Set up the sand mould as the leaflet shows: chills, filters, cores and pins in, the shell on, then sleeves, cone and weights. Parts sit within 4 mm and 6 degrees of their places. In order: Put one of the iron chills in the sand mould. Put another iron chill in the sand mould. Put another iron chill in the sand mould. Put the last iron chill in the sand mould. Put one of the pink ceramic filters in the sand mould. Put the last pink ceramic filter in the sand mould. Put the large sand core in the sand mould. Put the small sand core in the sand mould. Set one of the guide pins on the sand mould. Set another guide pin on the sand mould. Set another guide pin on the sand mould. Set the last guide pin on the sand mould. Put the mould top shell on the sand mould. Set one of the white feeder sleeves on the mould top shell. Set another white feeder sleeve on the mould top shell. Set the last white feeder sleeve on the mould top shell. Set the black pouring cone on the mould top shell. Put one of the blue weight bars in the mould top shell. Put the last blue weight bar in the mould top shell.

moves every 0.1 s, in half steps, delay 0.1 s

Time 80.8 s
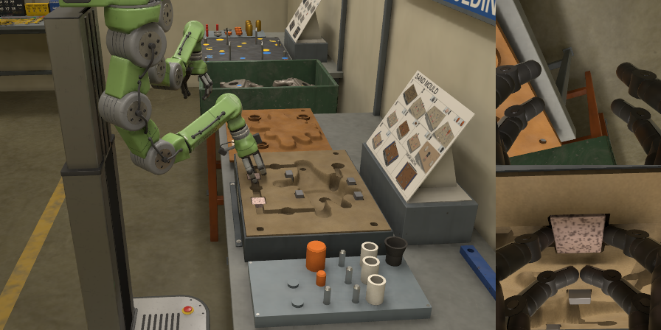C526 R510700646538593503492500600039t519473646i518528646m482509641r482492641e436656587 L448675775500600500403500524063t518539647i518461647m482461647r482539647e430634703

R505448490t500492500i500511500m500520504r500480504
R518444464500498503500t500495501i500507501m500518504r500481504
R532458429500500506500i500501500m500512502r500487502
R544476407500500508500i500497500m500506501r500493501
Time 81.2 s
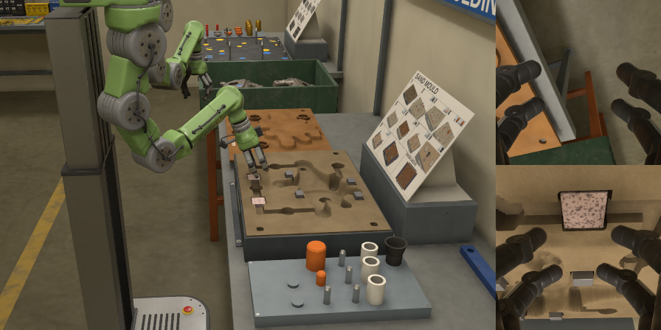C526 R512692643537593503491500600055t519466646i518537646m482527645r482474645e437655588 L448675775500600500403500524063t518539647i518461647m482461647r482539647e430634703

R547488401500500511500m500504500r500496501
R548494398498500513500
R548496398497500511500
R549498400497502511500
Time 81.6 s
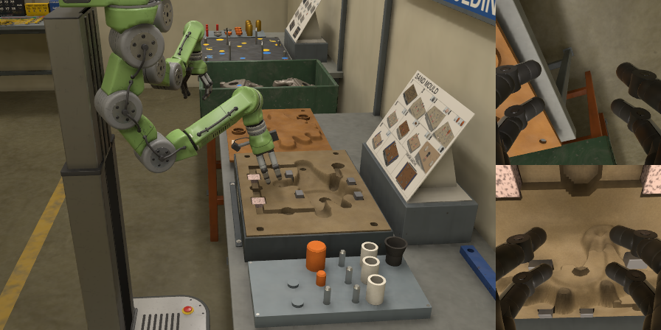C526 R522689623529595504491499600052t519466647i518534646m482533646r482467646e438654587 L448675775500600500403500524063t518539647i518461647m482461647r482539647e430634703

R548498398497502511500
R545496398497500511500
R540496397497500511500
R536496395498500510500
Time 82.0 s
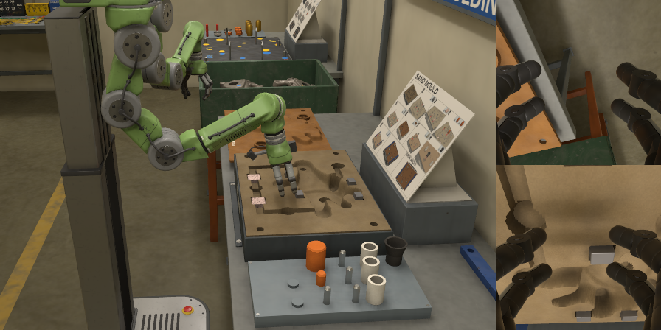C526 R531689602521598503491499600052t519466647i518534646m482534646r482466647e446651586 L448675775500600500403500524063t518539647i518461647m482461647r482539647e430634703

R531496392498500510500
R528496392497500511500
R525496392497502511500
R522496392497502511500
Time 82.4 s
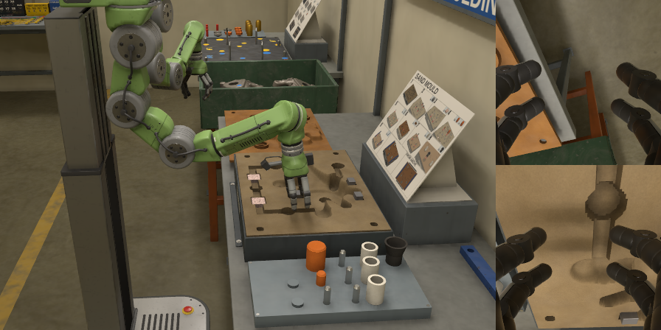C526 R538688580513599502491499600052t519466647i518534646m482534646r482466647e456648582 L448675775500600500403500524063t518539647i518461647m482461647r482539647e430634703

R522496392497500511500e552466465 Le500502500
R522498395497500511500
R522500397498500510500
R519506409498500507500
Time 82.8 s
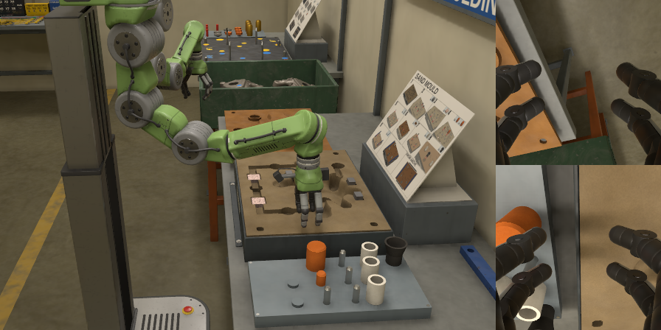C526 R543688557504600501491499600052t519466647i518534646m482534646r482466647e467641575 L448675775500600500403500524063t518539647i518461647m482461647r482539647e430634703

R514512424498500504500
R507520449
R504526472
R500520492
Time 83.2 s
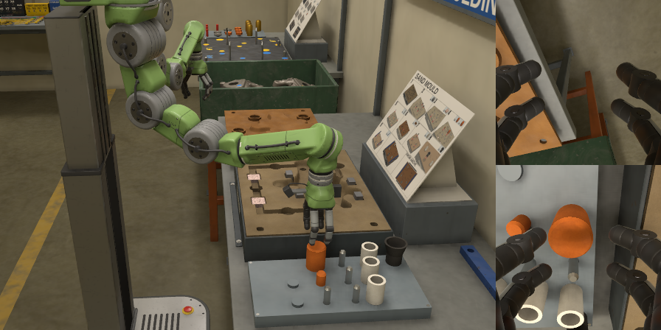C526 R546691541500600501491499600052t519466647i518534646m482534646r482466647e475638567 L448675775500600500403500524063t518539647i518461647m482461647r482539647e430634703

hold
R499500501
R497498500499500501500
hold
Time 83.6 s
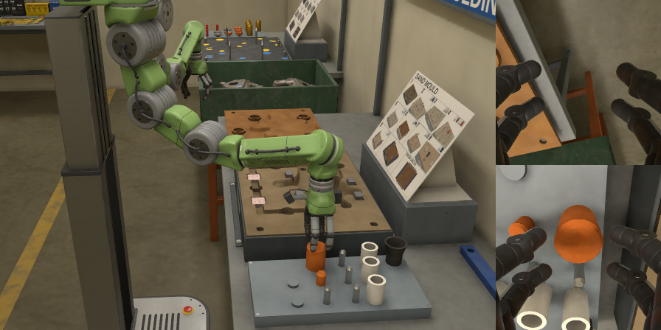C526 R547693540500600501491499600052t519466647i518534646m482534646r482466647e475639567 L448675775500600500403500524063t518539647i518461647m482461647r482539646e430634703

hold
hold
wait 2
R499500501
hold
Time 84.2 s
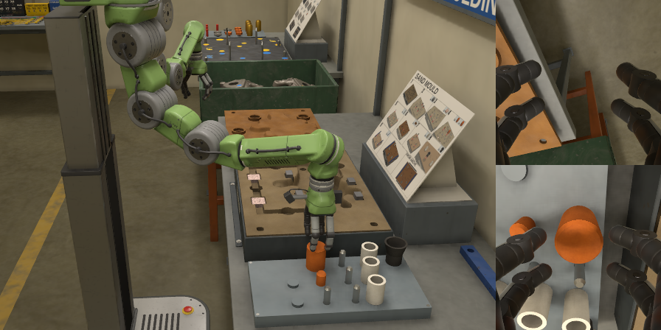C526 R546693540499600500491500600052t519466647i518534646m482534646r482466647e475638567 L448675775500600500403500524063t518539647i518461647m482461647r482539646e430634703

hold
hold
R497514500501502499500
R496530498500502497500
R496534498
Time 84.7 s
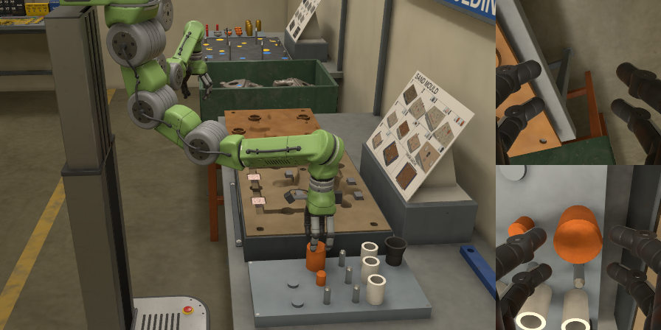C526 R547694540500600501492499600052t519466647i518534646m482534646r482466647e475639567 L448675775500600500403500524063t518539647i518461647m482461647r482539647e430634703

R497528500
R499516499
R499506499
hold
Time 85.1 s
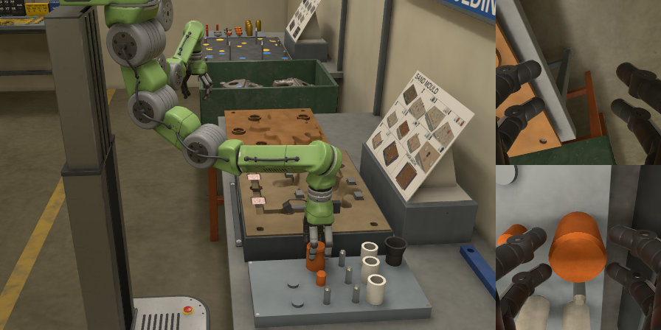C526 R546701540500600500492500600052t519466647i518534646m482534646r482466647e474641567 L448675775500600500403500524063t518539647i518461647m482461647r482539647e430634703

hold
Rt500503500i500497500m500498500r500503500
Rt500509500i500492500m500492500r500508500
Rt500512500i500488500m500488500r500512500
Rt500506500i500489500m500489500r500510500
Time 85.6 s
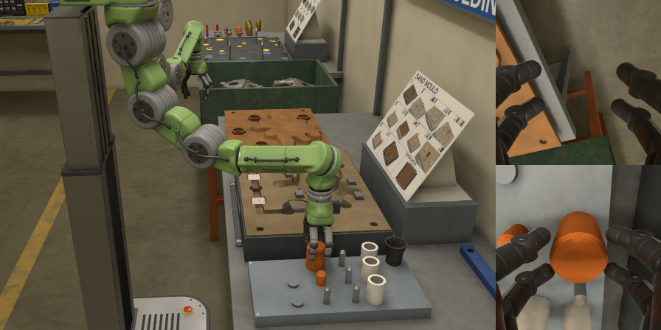C526 R546701540501600500492500600042t519472647i518529647m482530646r482471647e474641567 L448675775500600500403500524063t518539647i518461647m482461647r482539647e430634703

Rt500506500i500495500m500496500r500505500
Rt500509497i500490497m500491497r500510497
Rt500523491i500470487m500472488r500530487
Rt500533483i500455475m500456476r500544475
Ri500456475m500457476r500543475
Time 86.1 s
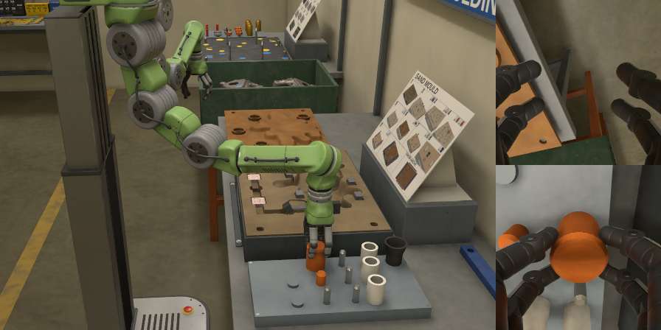C526 R546701540500600500492500600031t519478646i518524646m482524646r482478646e474641567 L448675775500600500403500524063t518539647i518461647m482461647r482539647e430634703

Rm500458477r500541477
Rt499530485i500457476
Rm500459478
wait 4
R497496500
hold
hold
hold
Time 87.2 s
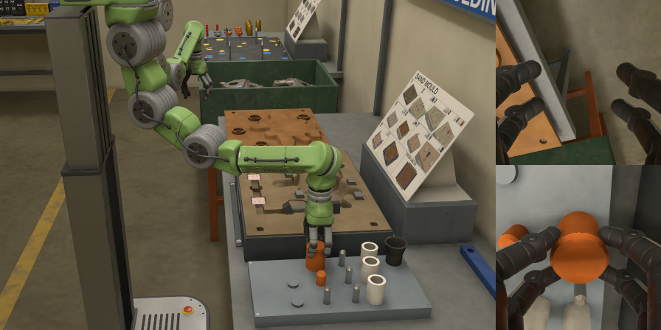C526 R546701540500600500492500600029t520479646i518524646m482523646r482478646e474641567 L448675775500600500403500524063t518539647i518461647m482461647r482539647e430634703

R500466500t499533482i500452470m500454472r500545472
R500432503t499534481i500451468m500453470r500547470
R502412514
R503412533501500501500
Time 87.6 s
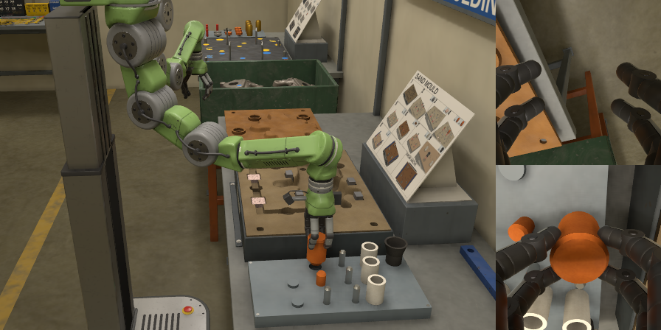C526 R547690541501600500492500600029t520479646i518524646m482523645r482479646e474638568 L448675774500600500403500524063t518539647i518461647m482461647r482539646e430634703

R510434564
R516466594
R520484610
R521488614
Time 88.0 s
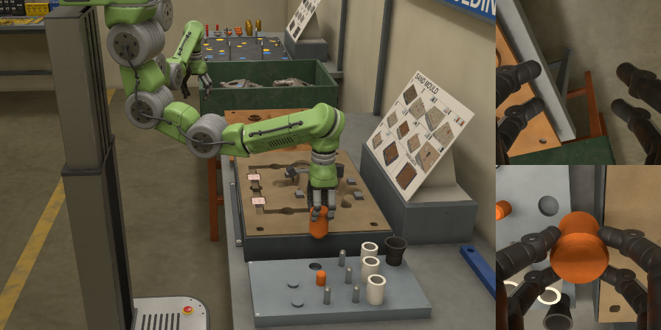C526 R550681558500600500492500600029t520479646i518524646m482523645r482479646e476636574 L448675775500600500403500524063t518539647i518461647m482461647r482539646e430634703

R520488613
R519488611
R519486611
R519488611
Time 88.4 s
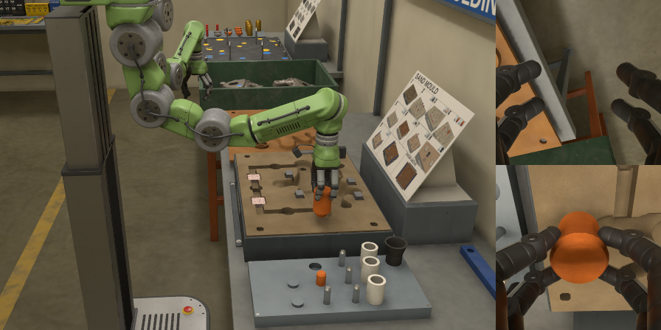C526 R554679579500600500492500600029t520479646i518524646m482523645r482479646e479635581 L448675775500600500403500524063t518539647i518461647m482461647r482539647e430634703

R519488611
R520488610
R520488610
R519488608
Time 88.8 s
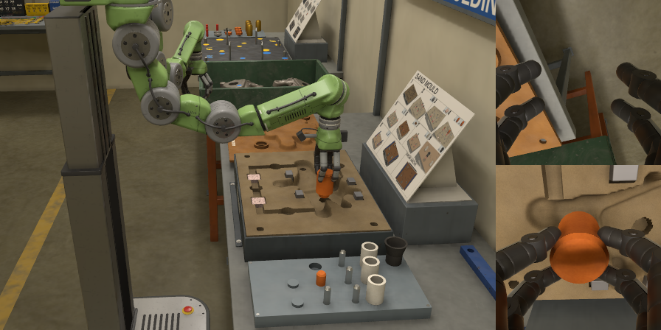C526 R560677606500600500492500600029t520479646i518524646m482523645r482479646e486632593 L448675775500600500403500524063t518539647i518461647m482461647r482539647e430634703

R517488610
R519494605503498500500i501451468m501453470r501547470
R514524580
R508556550501500499500t498534482i501451468m501453470r501547470
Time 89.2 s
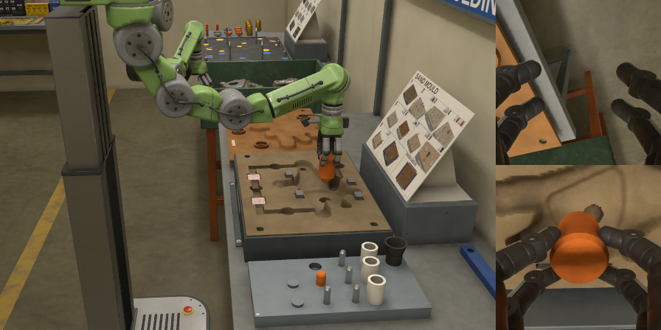C526 R564678627499600500491500600029t520479646i518524646m482523645r482479646e492627603 L448675775500600500403500524063t518539647i518461647m482461647r482539646e430634703

R501574521i501451468m501453470r501547470
R500572503i501451468m501453470r501547470
R497560494i501451468m501452470r501547470
R499542496i501451468m501452470r501547470
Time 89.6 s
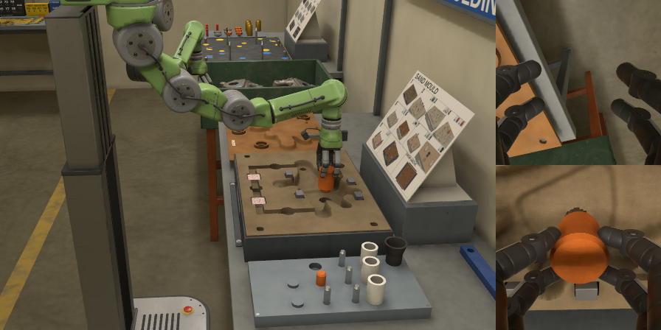C526 R564692631499600500492500600029t519479646i518524646m482523645r482479646e492630605 L448675775500600500403500524063t518539647i518461647m482461647r482539646e430634703

R499522496i501451468m501452470r501547470
R499506496i501451468m501452470r501547470
Ri501451468m501452470r501547470
Ri501451468m501452470r501547470
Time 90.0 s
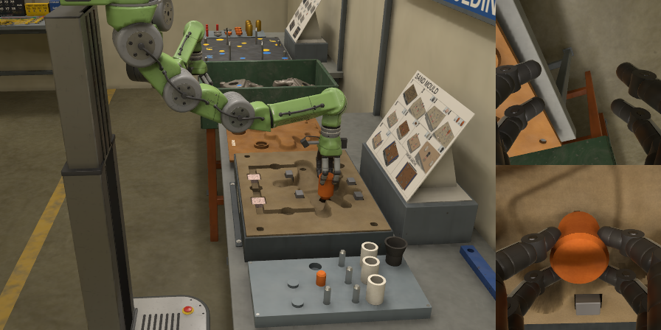C526 R564696631500600501492499600029t519479646i518524646m482523645r482479646e491631604 L448675775500600500403500524063t518539647i518461647m482461647r482539646e430634703

Ri501451468m501452470r501547470
Ri501451468m502452470r502547470
R499498496i501451468m502452470r502547470
R497498494i502451468m502452470r502547470
Ri502451468m502452470r502547470
Ri502451468m502452470r502547470
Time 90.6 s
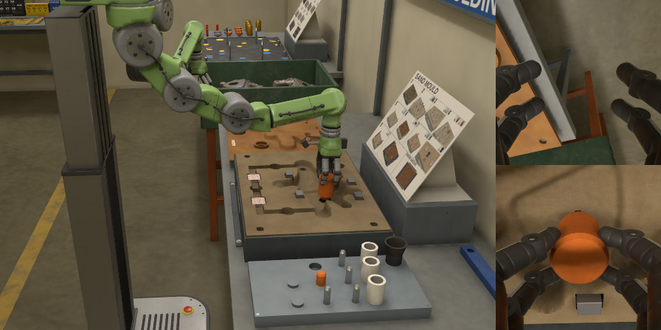C526 R564696630500600501492499600029t519479646i518524646m482523645r482479646e491631604 L448675775500600500403500524063t518539647i518461647m482461647r482539647e430634703

Ri502451468m502452470r502547470
Ri502451468m502452470r502547470
R499500499i502451468m502452470r502547470
R496504498i502451468m502452470r502547470
R496506498i502451468m502452470r502547470
R497508497500500497500i502451468m502452470r502547470
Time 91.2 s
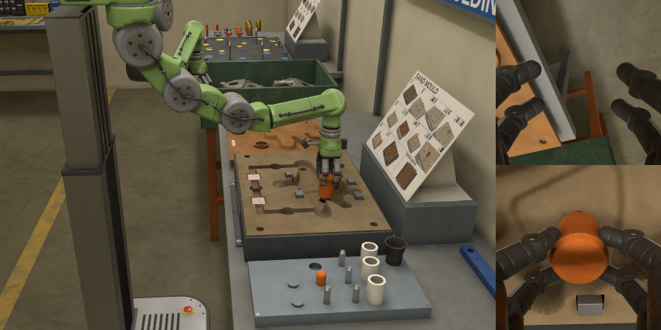C526 R564697630500600501492499600029t519479646i518524646m482523645r482479646e491632604 L448675775500600500403500524063t518539647i518461647m482461647r482539647e430634703

R499508499i502451468m502452470r502547470
R496510498i502451468m502452470r502547470
R497508497i502451468m502452470r502547470
R497510497i502451468m502452470r502547470
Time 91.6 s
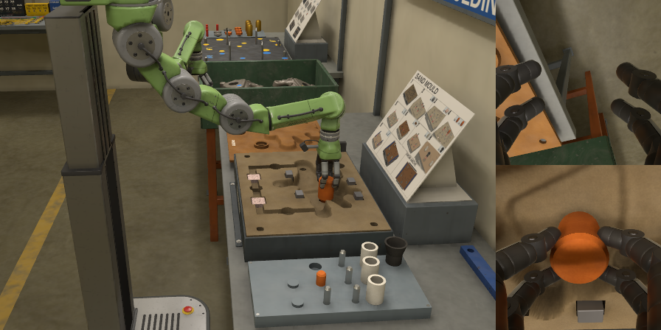C526 R564699630501600500492500600029t519479646i518524646m482523645r482479646e491633604 L448675775500600500403500524063t518539647i518461647m482461647r482539646e430634703

R499508499i502451468m502452470r502547470
Ri502451468m502452470r502547470
Ri502451468m502452470r502547470
Ri502451468m502452470r502547470
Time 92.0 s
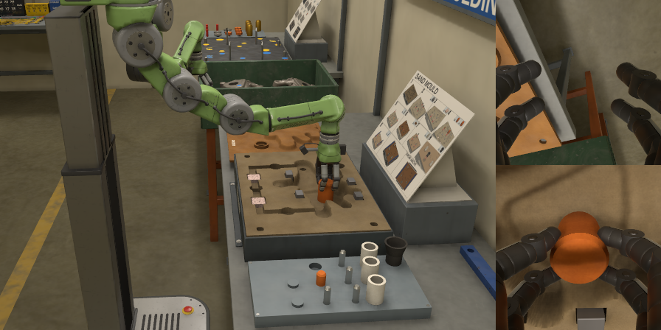C526 R564701630501600501492500600029t519479646i518524646m482523645r482479646e491633604 L448675775500600500403500524063t518539647i518461647m482461647r482539647e430634703

Ri502451468m502452470r502547470
R497500497t499528487i502458477m502459478r502540478
Rt499511496i501482494m501483494r501517494
R497502497t500499500i500500501m500500501r500500501
Rt500499500i500501500m500501500r500499500
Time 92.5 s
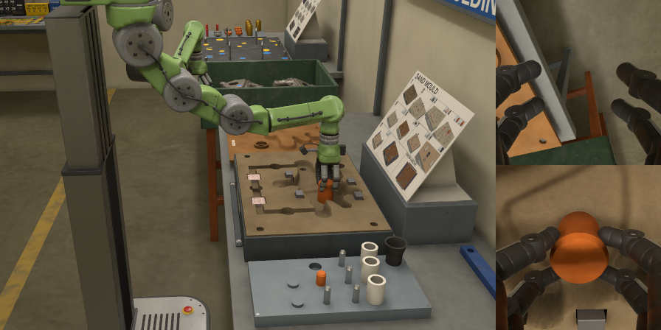C526 R564702630501600501492499600032t519477646i518525646m482524646r482477646e491633604 L448675775500600500403500524063t518539647i518461647m482461647r482539646e430634703

Rt500499500i500501500m500501500r500499500
Rt500499499i500501499m500501499r500499499
Rt500496500i500504500m500504500r500495500
Rt499490500i500509500m500509500r500490500
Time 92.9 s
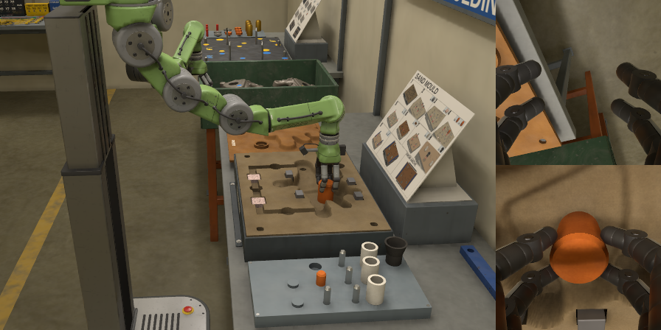C526 R564702630501600501492500600037t519474646i518527646m482527646r482474646e491633604 L448675775500600500403500524063t518539647i518461647m482461647r482539647e430634703

Ri500509500m500510500r500490500
R499496499i500505500m500505500r500494500
R499472499i500501500r500498500
R499444496
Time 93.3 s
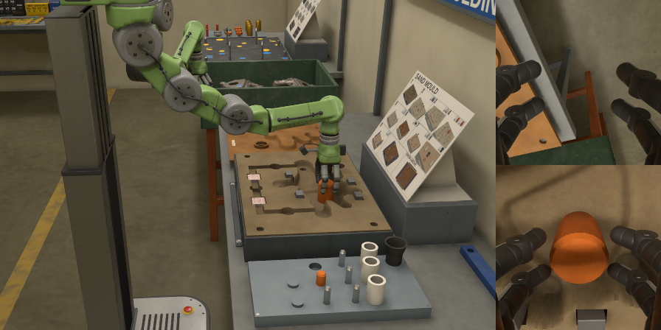C526 R564700630501600501492499600053t518466646i518535646m482535646r482466646e491633604 L448675775500600500403500524063t518539647i518461647m482461647r482539647e430634703

R495436469
R491448435500498500500
R486470406500496497500
R485488393499494496500
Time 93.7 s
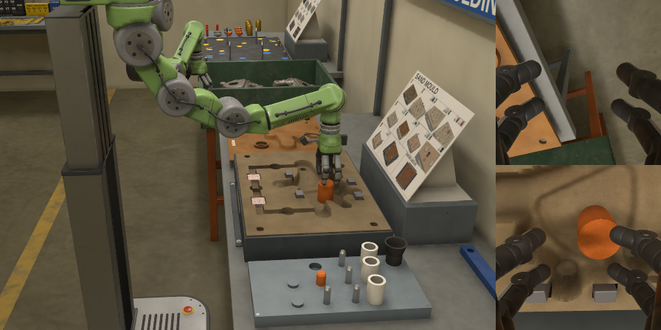C526 R563689619503600501490499600053t518466646i518534646m482534646r482466646e487635598 L448675775500600500403500524063t518539647i518461647m482461647r482539646e430634703

R484502389499494496500
R486506391500496494500
R486506391500496494500
R486506391500494494500
